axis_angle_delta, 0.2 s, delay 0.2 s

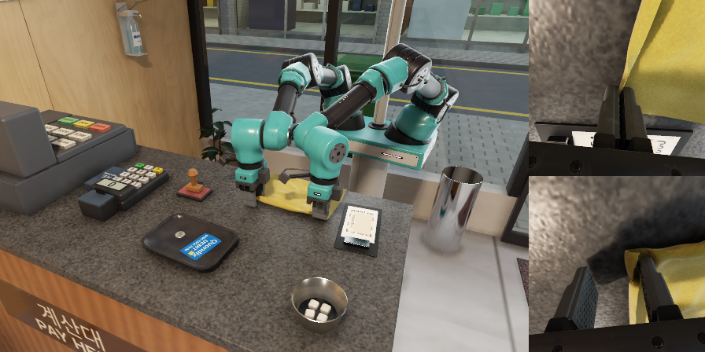R 833 -89 882, -1 6 -100, -99 -15 0, 44. L 806 106 887, 0 0 -100, -99 -14 0, 2. Camera 1500 394 1423, -72 -48 -50, -55 83 -1

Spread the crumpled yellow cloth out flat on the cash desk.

right position: 0.1 -0.2 0.6
left rotation: 0.05 0.08 -1.00 0.1; gripper: 0.0
